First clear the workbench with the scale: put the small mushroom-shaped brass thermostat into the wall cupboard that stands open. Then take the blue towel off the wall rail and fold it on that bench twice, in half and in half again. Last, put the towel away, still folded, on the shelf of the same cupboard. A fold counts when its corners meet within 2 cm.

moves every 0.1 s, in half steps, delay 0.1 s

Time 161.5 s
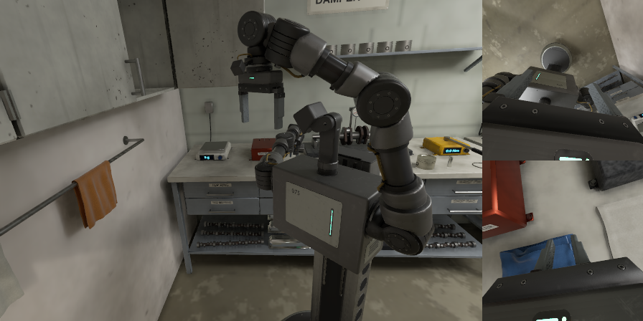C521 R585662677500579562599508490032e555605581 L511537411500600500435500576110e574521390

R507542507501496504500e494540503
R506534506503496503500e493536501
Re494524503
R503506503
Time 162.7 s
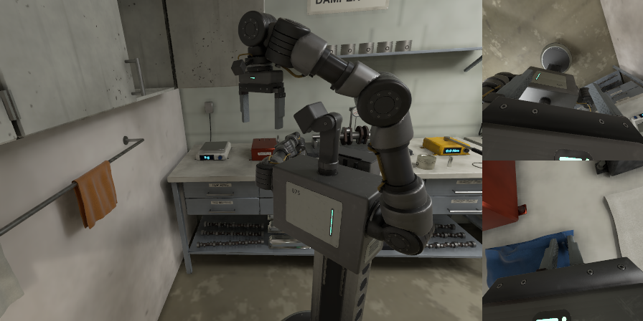C521 R585672678494578562599512495019e554614581 L511537411500600500435500576110e574521390

R489502500500500500492e480508506
R490502501
hold
R497500500
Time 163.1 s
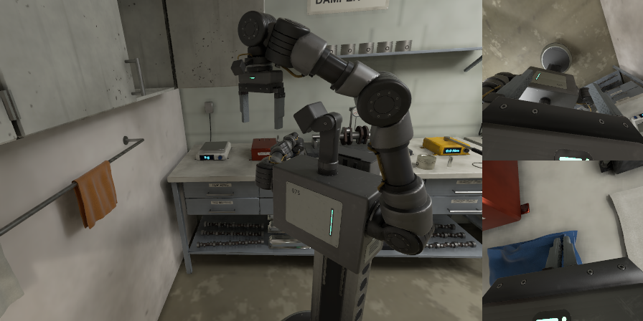C521 R583672678494578562599512495005e550617583 L511537411500600500435500576110e574521390

R499492499501500499500
R499482499501500496500
R497472500503500494500
R499470501
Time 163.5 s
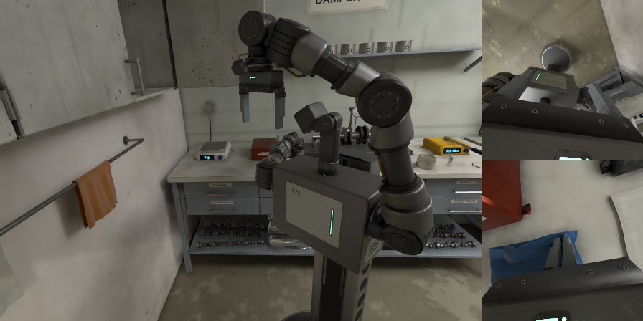C521 R583671678495578563599511495005e547617583 L511537411500600500435500576110e574521390

R500480500501500496495
hold
R500498500500500500500
hold
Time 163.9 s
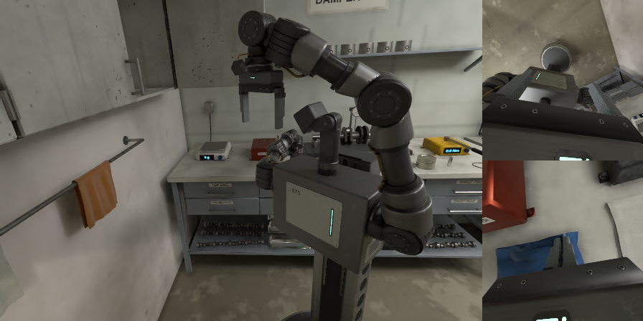C521 R582667678497577563600508495003e544616584 L511537411500600500435500576110e574521390

hold
hold
hold
R501490501501500496500
R501482504503500492500
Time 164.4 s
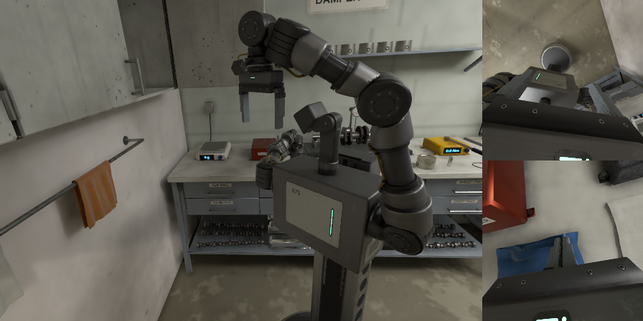C521 R582667678496577563599509495003e545615584 L511537411500600500435500576110e574521390

R504486510501500490500
R507500516500500489500
R511512517500500492500
R509518514
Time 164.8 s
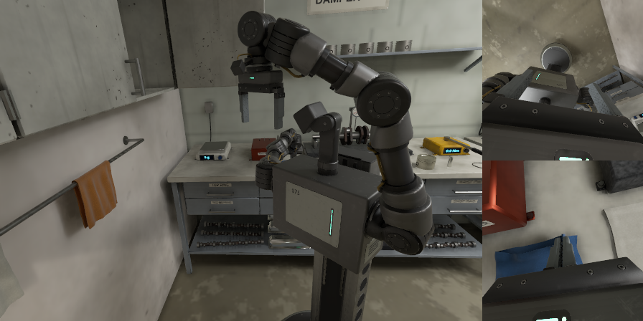C521 R583665680502577564600502495003e544614584 L511537411500600500435500576110e574521390

R507522510501500496500
R506522506
R503514503
R501506501
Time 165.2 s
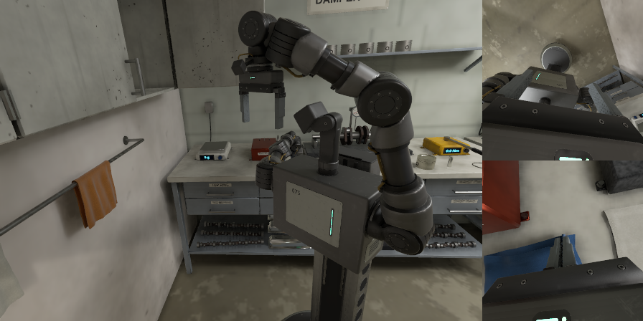C521 R585669682503577564600500495003e548615583 L511537411500600500435500576110e574521390

hold
hold
hold
R497482500506500500500
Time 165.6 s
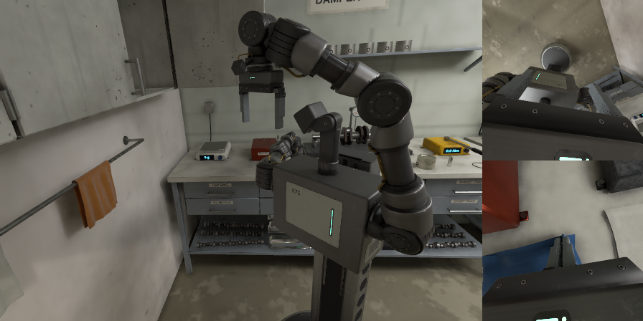C521 R585670682503577564600500495003e548616583 L511537411500600500435500576110e574521390

R494468497510500499500
R490458496516500499500
R489458494517500497500
R489458494518500499500
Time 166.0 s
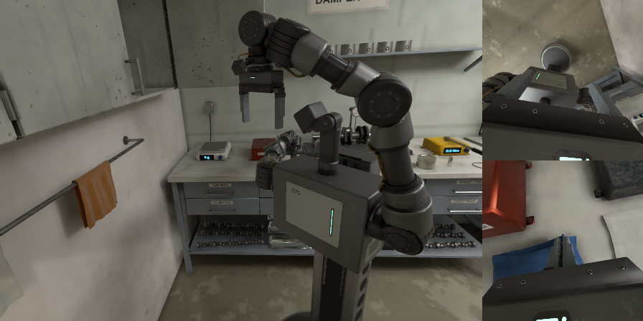C521 R583664682504572570600500495003e540617585 L511537411500600500435500576110e574521390

R489456494518500499500e439518507
R489458494520500500500e443516506
R487460496518500499500
R492472497513500499500
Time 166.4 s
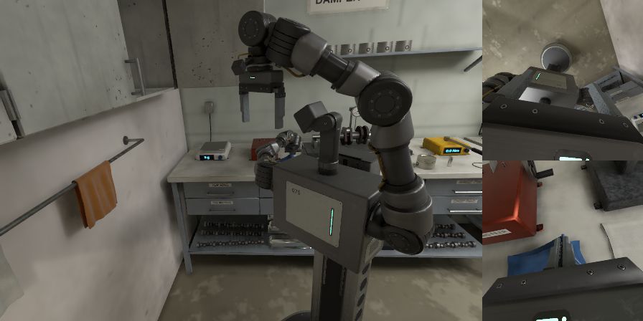C521 R581656681504562578600500495003e529620586 L511537411500600500435500576110e575520390

hold
hold
hold
hold
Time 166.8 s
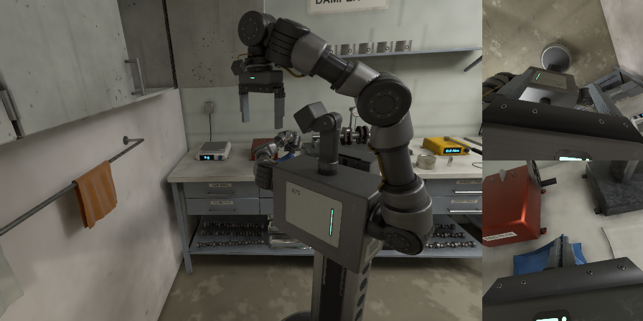C521 R581653680504559580600500495003e525621586 L511537411500600500435500576110e574521390

R503508506
R503516511496500499500
R506520517493500501500
R507520516492500500500
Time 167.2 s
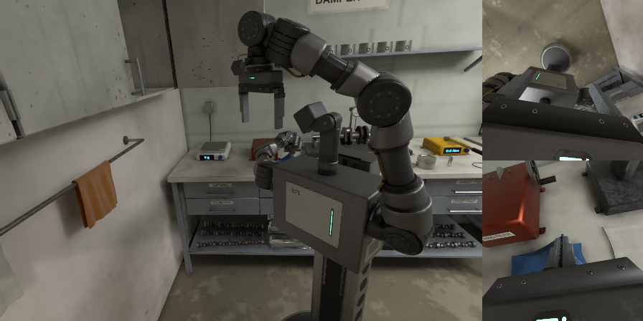C521 R581655682505561579600500495003e526621586 L511537411500600500435500576110e574521390

R507522513492500500500
R506524511492500500500
R504526510490500501500
R507526507490500501500
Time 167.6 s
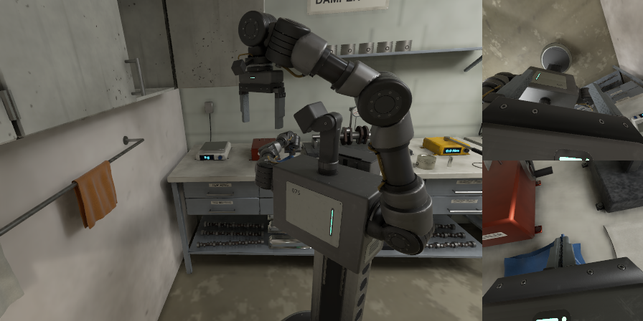C521 R582660685504565576600500495003e533620586 L511537411500600500435500576110e574521390

R508524506492500500500
R507524504492500500500
R508524503492500500500
R507522501493500499500
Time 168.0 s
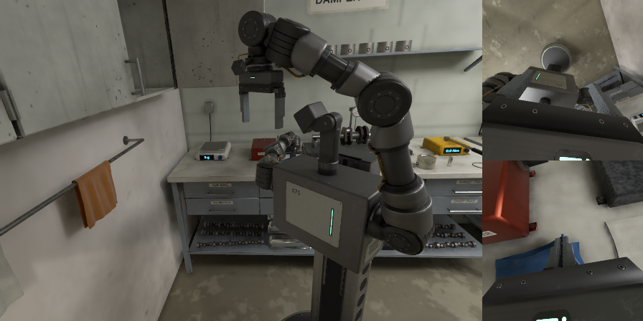C521 R583665686504570572600500495003e540618585 L511537411500600500435500576110e574521390

R507520501494500500500
R506520500494500500500
R506514500e528496491
Re511500497
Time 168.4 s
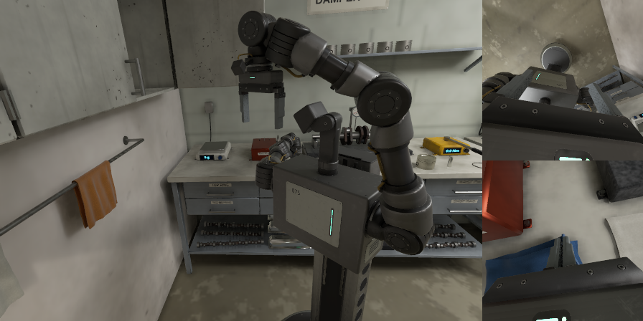C521 R584669686504573569600500494003e548616583 L511537411500600500435500576110e574521390

hold
hold
R501500499500500500516e499502499
R501496499499500501518e499502501
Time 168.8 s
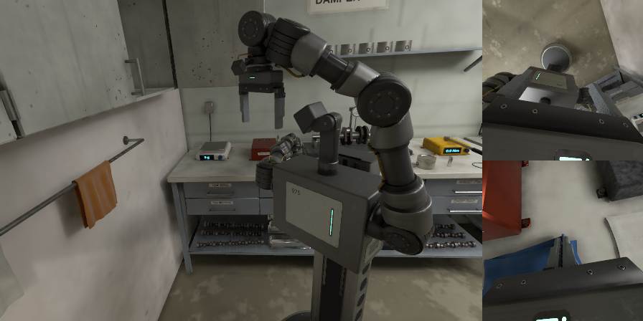C521 R585669686504573568600500495003e550616583 L511537411500600500435500576110e574521390

R500480497e487500501
R496462493497502500509e467500510
R480448486499510499500e432498517
R463442477497518500510e410498520
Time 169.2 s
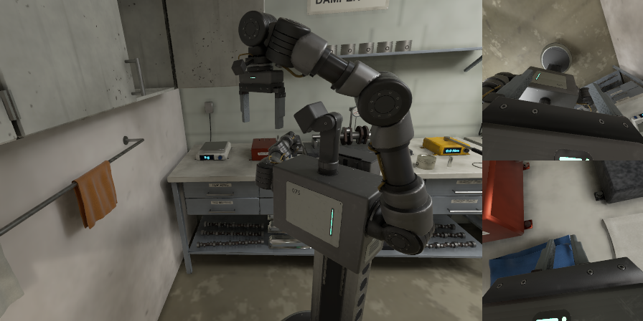C521 R585664685504574568600500494030e547616583 L511537411500600500435500576110e574521390

R446442469496524501500
R439442465494528500510
R438446463493530501500
R441448463493530501500
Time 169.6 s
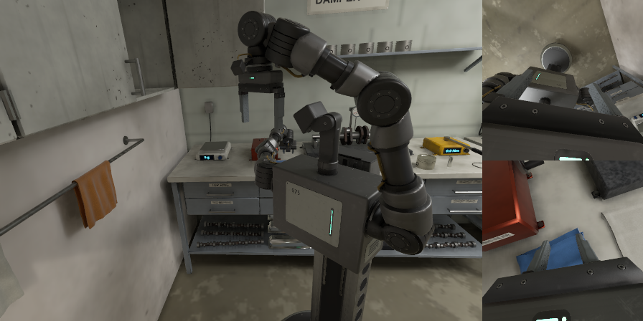C521 R575653679515575565598500478050e529616587 L511537411500600500435500576110e574521390

R460464475496520501500
R482484487497510500500
hold
hold
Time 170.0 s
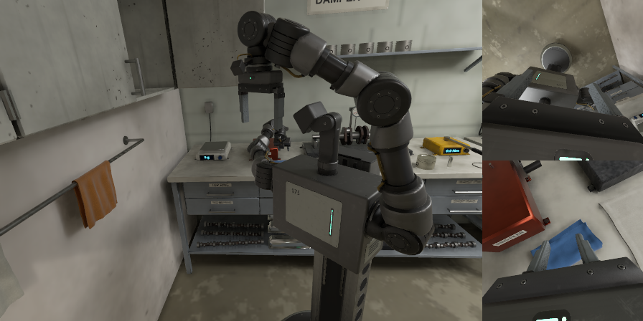C521 R568648675521576561594500467050e518614587 L511537411500600500435500576110e574521390

hold
hold
R499504499496486496500
R499510496491472489500
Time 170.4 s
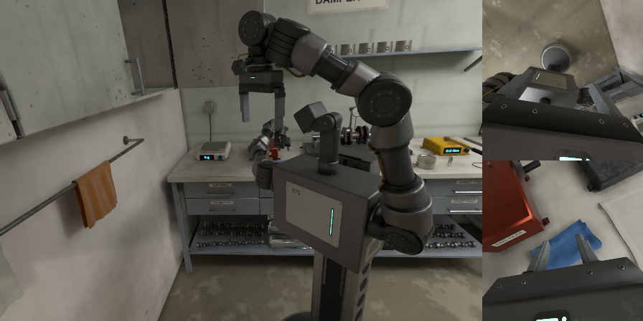C521 R568648675521577561594500467050e518613587 L511537411500600500435500576110e574521390

R500514494489464486500
R497514494489464486503
R497512494489462486500
R496512493490462484500
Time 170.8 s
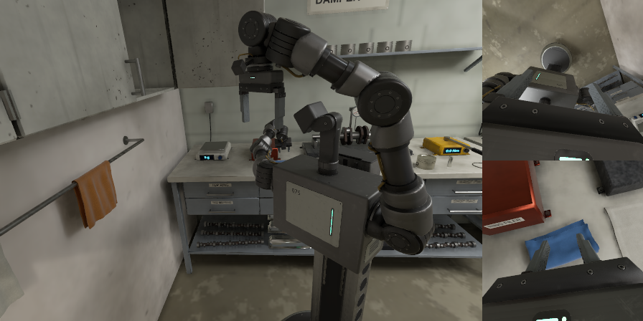C521 R568650675515579559599490490053e521614587 L511537411500600500435500576110e574521390

R499514493489462486500
R496516493489462486500
R497514494489464486500
R497514494490464487500
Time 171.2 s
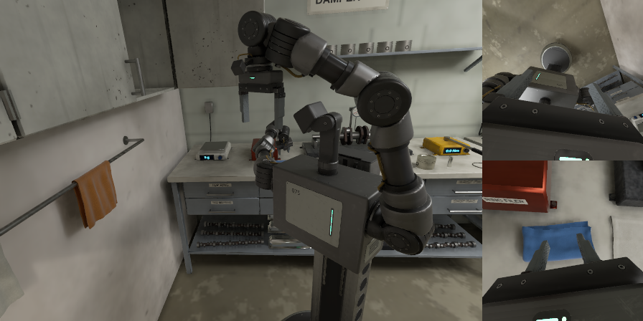C521 R567653673508582556597480516053e526613587 L511537411500600500435500576110e574521390

R497512494490464487500
R499512493489462486500
R499512493489462486500
R500514492489462486503
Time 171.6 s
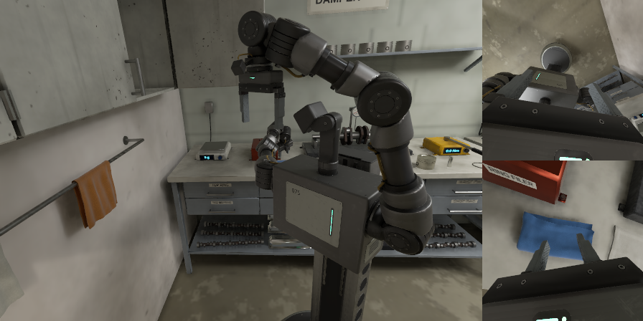C521 R567655672503586552588473540053e530612587 L511537411500600500435500576110e574521390

R500514492489464486500
R499512493490464484500
R499512493490464487500
R499514493490462487500e521492499
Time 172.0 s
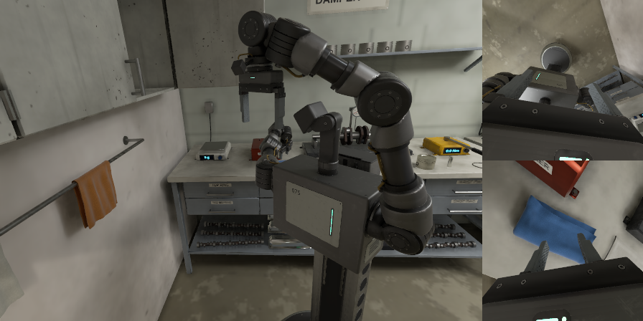C521 R566658671500589546572469562056e535609586 L511537411500600500435500576110e574521390

R500514492489464486500
R500514492489462486500
R499512493489462486500e511498500
R500512492489464486503e506504500
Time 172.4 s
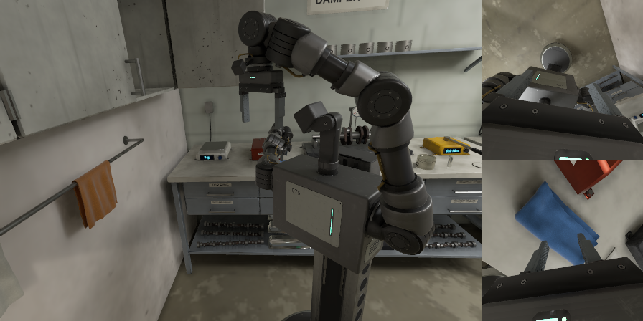C521 R566661670497592539552468580056e538607586 L511537411500600500435500576110e574521390

R499514493490464484500e499512501
R499514493491462486500e501508501
R501514493490462487500e503512500
R501512493489464486500e500514500
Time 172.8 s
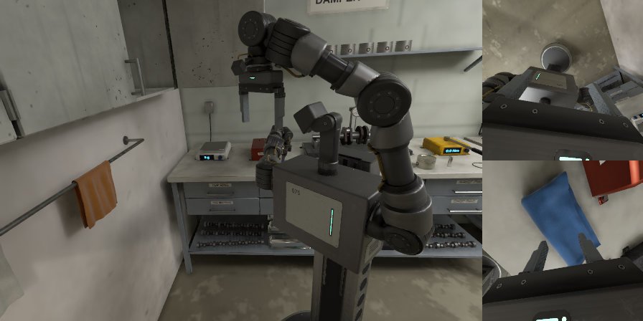C521 R566663668498595532528470591059e539608585 L511537411500600500435500576110e574521390

R503514492489464486500e500516500
R501512493490466487500e500518500
R501506496494476492500e500512500
hold
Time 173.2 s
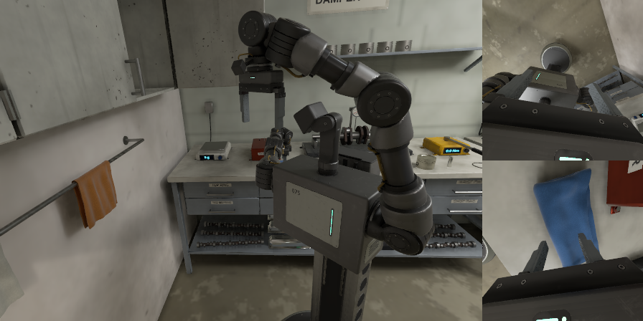C521 R566666667500597525503475597059e539611585 L511537411500600500435500576110e574521390

R499500499
hold
hold
hold
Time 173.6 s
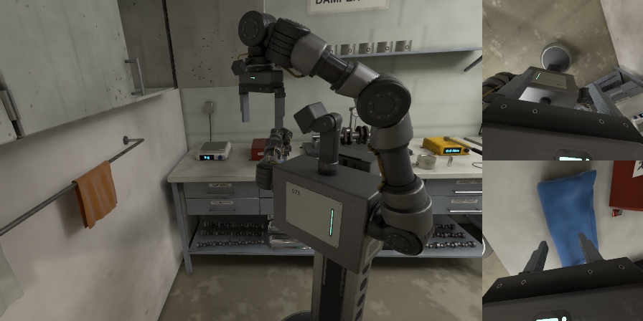C521 R566666666500597524500476597059e539612585 L511537411500600500435500576110e574521390

R500510500
R500522500e497524500
R500530500e499534499
R500532500e499532499
R501532501499500499500e499526499
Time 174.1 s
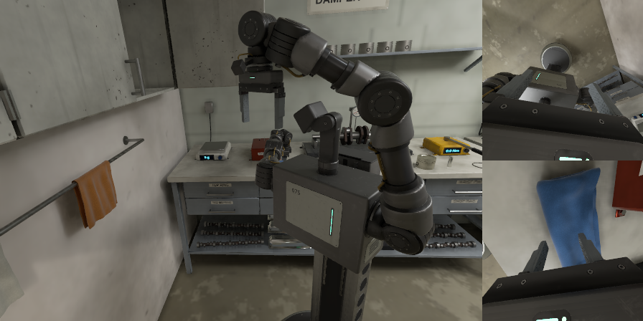C521 R566669667500597524501476597059e539615585 L511537411500600500435500576110e575520390

R500526500e501516499
R500518500
hold
hold
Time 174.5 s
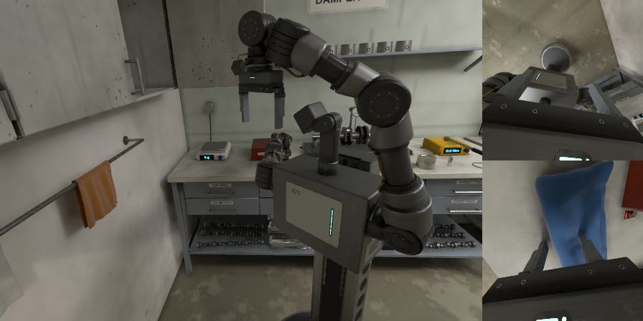C521 R566674667500597524500476597059e539618585 L511537411500600500435500576110e574521390

R500504500500500500460
R500504500500500500460
R500504500500500500460
R500502500500500500460
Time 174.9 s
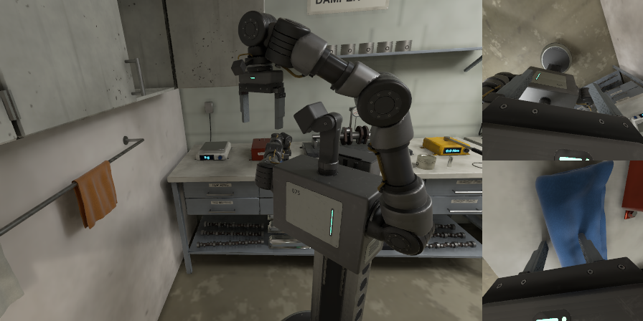C521 R566674666500597524500476597052e539618585 L511537411500600500435500576110e574521390

R500500500500500500490
R500502500500500500490
R500506500500500500492
R500504500500500500490
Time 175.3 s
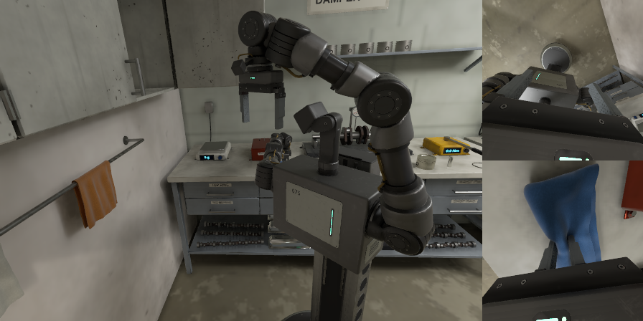C521 R566674667500597524500476597028e539619585 L511537410500600500435500576110e574521390

R500502500500500500490
R500504497499500501494
R500506500499500501493
R500506500499500501494
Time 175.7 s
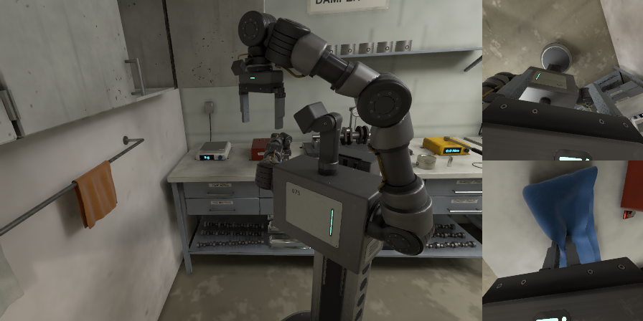C521 R566674667500597525500475597012e539619585 L511537410500600500435500576110e574521390

R500506500500500500494
R500506500499500499494
hold
hold
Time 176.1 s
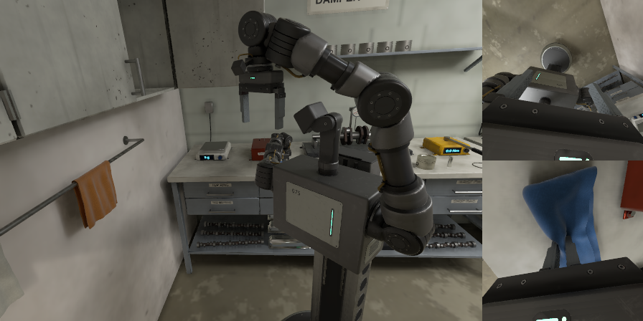C521 R566674667500597525500475597012e539619585 L511537410500600500435500576110e574521390

hold
hold
R500486500
R500466500499500501500
R496450501
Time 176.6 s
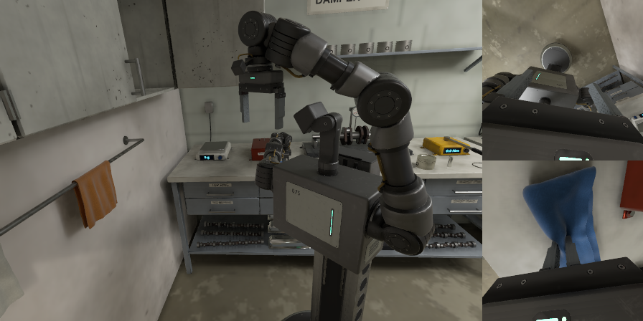C521 R566672667501597524500476597012e539618585 L511537411500600500435500576110e574521390

R493442499500500503500
R483432494
R477426492
R467424487500502500500
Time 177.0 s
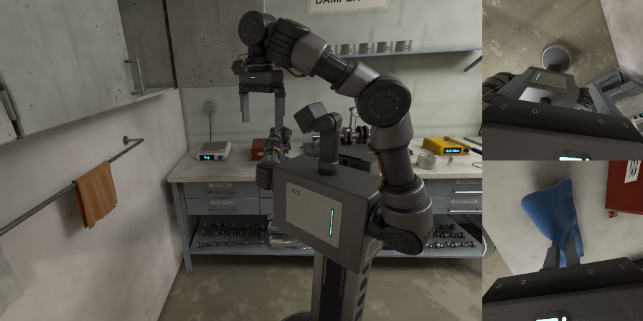C521 R564661666499597524501476597012e538612586 L511537411500600500435500576110e574521390

R463426483
R456426479497504500500
R452428475497506500500
R448428470496510501500
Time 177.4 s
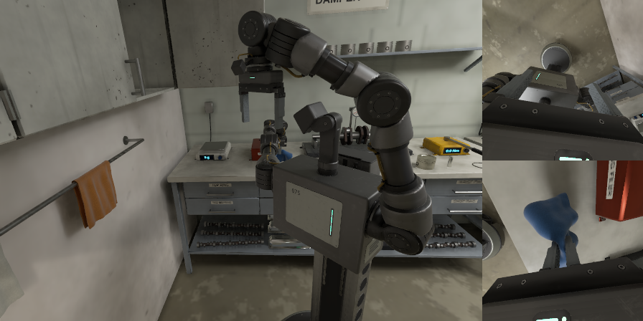C521 R557647663500597524502476597012e533605586 L511537411500600500435500576110e574521390

R445430468496510501500e460448497
R443432466494512500500
R445438468494510500500
R463460477496508501500
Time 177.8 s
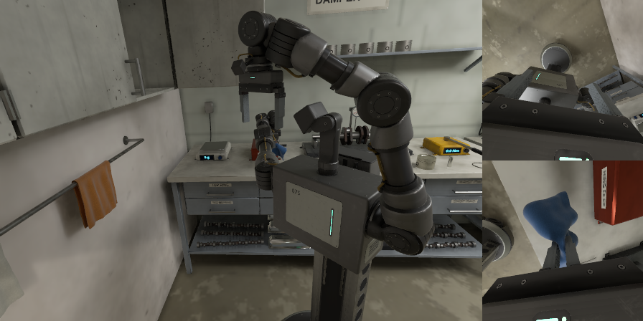C521 R547634658502598522509478597012e526595586 L511537411500600500435500576110e574521390

R484482487
hold
hold
R501500499500502500500
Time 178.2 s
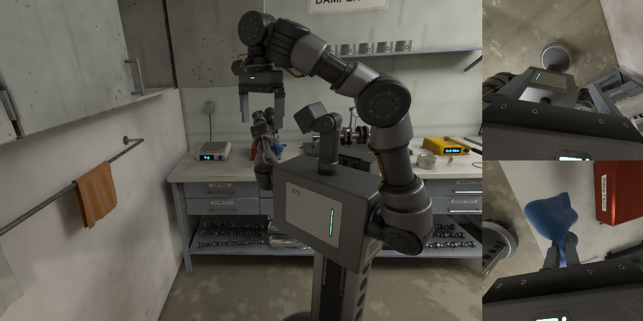C521 R543630656501598520511479597012e522589585 L511537411500600500435500576110e574521390

hold
hold
R500500500
hold
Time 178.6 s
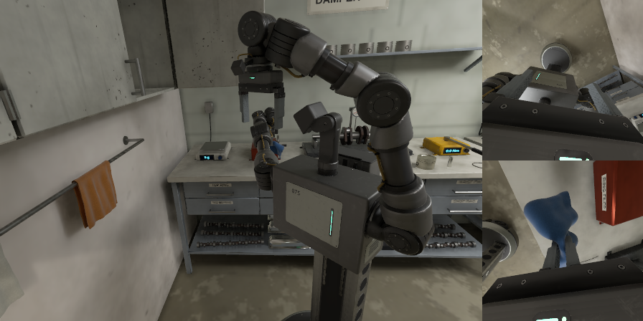C521 R543630655502598521511479597012e522589585 L511537411500600500435500576110e574521390

hold
hold
hold
hold
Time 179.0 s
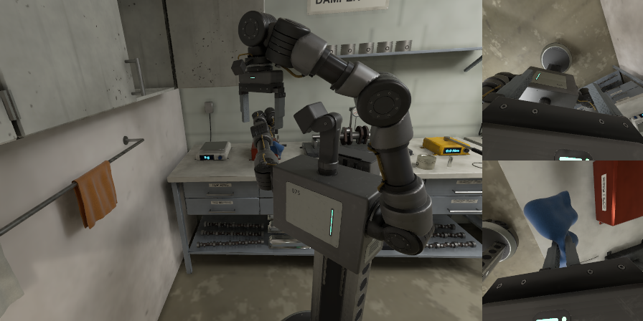C521 R543630656502598521511479597012e522589585 L511537411500600500435500576110e574521390

hold
hold
hold
hold
